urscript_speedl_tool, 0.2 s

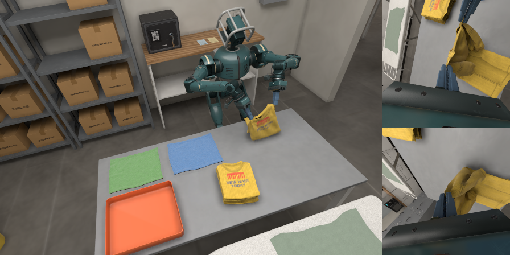R 265 828 953, 48 78 -40, -24 56 79, 4. L 407 779 1005, -17 78 -60, -24 56 79, 2. Base. Camera 1818, -6 68 73, 100 9 0

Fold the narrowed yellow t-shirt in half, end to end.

speedl(in_tool([0.031, -0.045, 0.032, -0.03, 0.04, 0.02]), a=5) # right
rq_move(255) # right
speedl(in_tool([0.020, -0.057, 0.039, -0.03, 0.02, -0.03]), a=5) # left
rq_move(255) # left
set_base([0.000, 0.000, 0.00])
